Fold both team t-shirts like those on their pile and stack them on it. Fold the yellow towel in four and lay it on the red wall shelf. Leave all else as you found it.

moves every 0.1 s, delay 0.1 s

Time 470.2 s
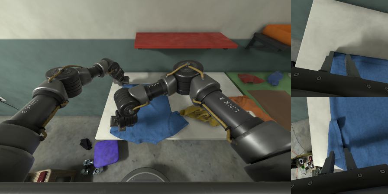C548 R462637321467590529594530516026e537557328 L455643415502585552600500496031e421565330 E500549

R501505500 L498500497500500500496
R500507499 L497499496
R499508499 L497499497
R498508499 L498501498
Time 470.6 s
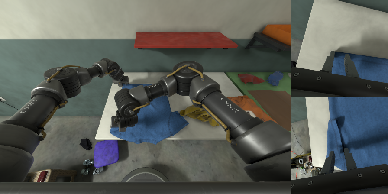C548 R462639321467590529594530516026e537559328 L455643414502585552600500496027e419565330 E500549

R499507499 L499504499
R499505499 L500506499
R500504500500500500495 L500504500500500500494
R499502500 L500502500
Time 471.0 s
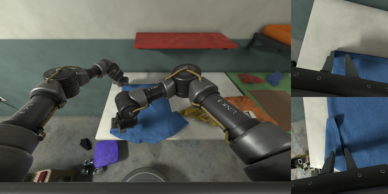C548 R462642321467590529594530516026e536561327 L454644413502585552600500496027e419565329 E500549

R498500499500500500493 L501502500500500500490
R498499499 L502502499
R498498499500500500495 L503501499500500500493
R498499500 L503501499
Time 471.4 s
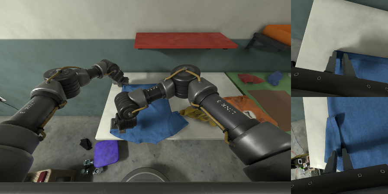C548 R461642321467590529594530516015e536561327 L455644414502585552600500496017e419566330 E500549

R497499500500500500497 L503501500500500500497
R497500500 L504501500
R497499499 L504501500500500500495
R498499499 L504502500
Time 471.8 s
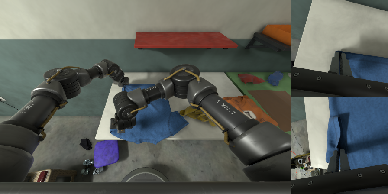C548 R460642320467590529594529516006e535561327 L456644413502585553600500496006e419566330 E500549

R498499500
hold
hold
hold
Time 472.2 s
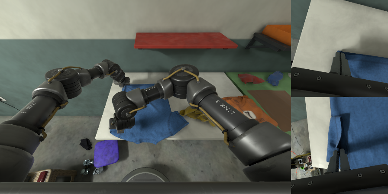C548 R459642320467590529594529516006e534561327 L457644414502585553600500496002e420566330 E500549

R500500500
R500499500
R500496501 L501501500
R501491502
R503486501 L502500500
R505482501e503481503 L502498500
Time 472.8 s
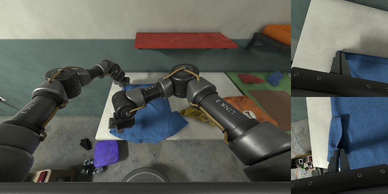C548 R459640321467590529594529516006e534560327 L457644413502585553600500496002e420566330 E500549

R507480501500498499500e505480503 L502497500e503494502
R508480502501496499500 L501495500e502493502
R510482501502494499500 L501493500
R512484501502494499500 L502492500
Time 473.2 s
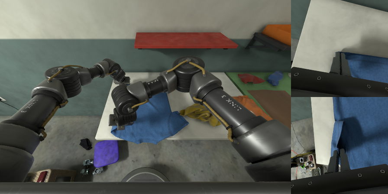C548 R462633321467590529594529518006e536553328 L457643413502585552600500496002e421564330 E500549

R511488501501495499500 L502492500
R508491500501497499500 L502493499
R505495500
hold
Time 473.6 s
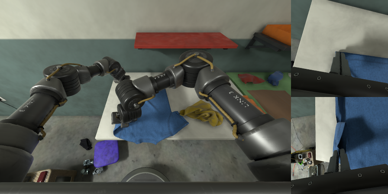C548 R465628321466590528593527525006e540549329 L458640413502585553600500496002e420562330 E500549

R500500500
hold
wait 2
R504496500500499500500 L501497500
R508492500500498499500 L502494501
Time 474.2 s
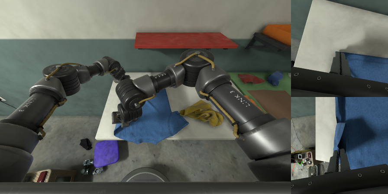C548 R466627321466590529593527526006e541548329 L458640413502585552600500496002e420562330 E500549

R513487502501497499500 L505489502
R515485502501496499500e514480502 L508486502
R518486503501496499500e515474501 L510485502
R521489502501496499500e518476501 L511487501
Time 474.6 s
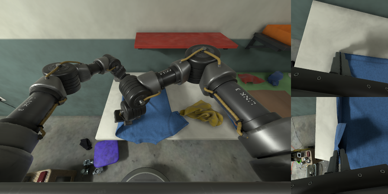C548 R469624321466590528592526528006e545544330 L459637414502585552600500496002e422560330 E500549

R523493502501495498500 L512492500
R523496503501495498500 L514495500
R523500503500495498500 L515498500499499500500
R523503502500494498500 L516499501500498500500
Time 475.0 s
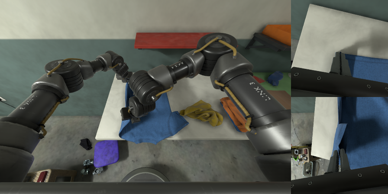C548 R478620323466590528591523535006e553537331 L464633414502585552600500496002e425558331 E500549

R522506501500494498495 L518500501500498500500
R522507501501494498500 L518501500
R521508502501495498500 L518501499500498500500
R521509502501495497500 L516501499
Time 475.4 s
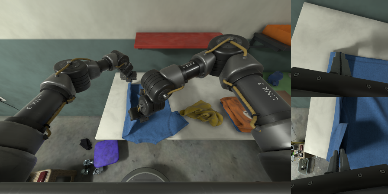C548 R487622323466591525588521542002e562539331 L471632414501585552600500498002e433558332 E500549

R521511502500495498500 L515500499500498500500
R521511501500495498500 L514500499
R521513502 L512502500
R519515502500497499500e522518499 L511505500
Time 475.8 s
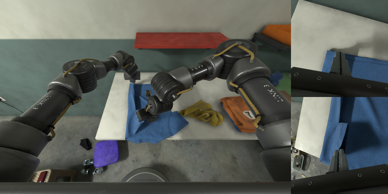C548 R495625324467591524586518548002e571543332 L477633414500585552600500501002e439559331 E500549

R517517502499498499500e522522498 L509508501
R515518501499498499500e519521498 L509509501
R515518501500498499500e517518497 L507510501
R515519500500498499500e517517497 L506511500
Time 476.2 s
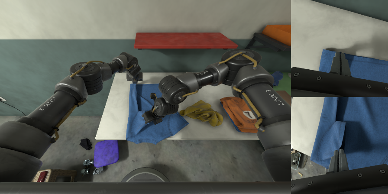C548 R502632325468592522584518551002e579550331 L481636414500585552600500501002e445561331 E500549

R511515501500498500500e516513497 L504509501
R507512501 L503508500
R503506500500499500500 L502504500
R501502500
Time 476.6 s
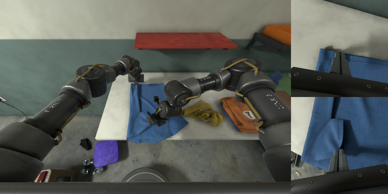C548 R507638325467592521583517553002e584556330 L482639414500585552600500501002e448564330 E500549

hold
hold
hold
R501500501 L504500499
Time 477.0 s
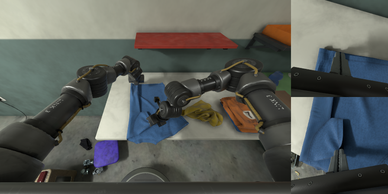C548 R507639325468592521583517553002e585556330 L483640414500585552600500501002e449564330 E500549

R502501501 L507500499
R503502501 L509500498
R504502501500500500514 L509500499500500500514
R504501502500500500506 L508500499500500500506
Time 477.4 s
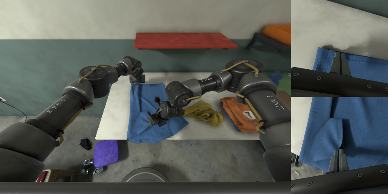C548 R508639326467592521583517553002e586556329 L485640414500585552600500501002e451564329 E500549

R503500502500500500516 L505500500500500500513
R505498503 L504499500
R506497503500500500522 L506498500500500500511
R509495504 L508496500
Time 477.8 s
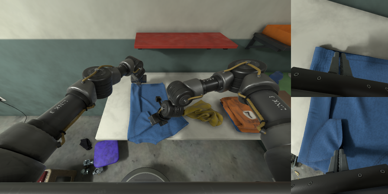C548 R509639326467592521583517553002e588557329 L487640414500585552600500501006e454564329 E500549

R510494505500500500520 L509494500500500500519
R510491506 L508491500
R508489505 L507489500500500500519
R506489503 L504490500
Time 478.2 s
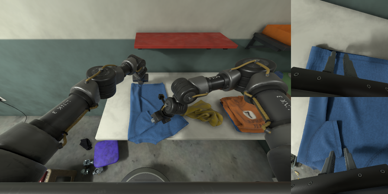C548 R513636329467592521583517553025e592555328 L490637414500585552600500500026e458563328 E500549

R507491503 L503491498
R513489505501501499500 L499491494500501500500
R521486507502503497504 L495487489499503500500
R530480511503505496500 L490482479498506500500
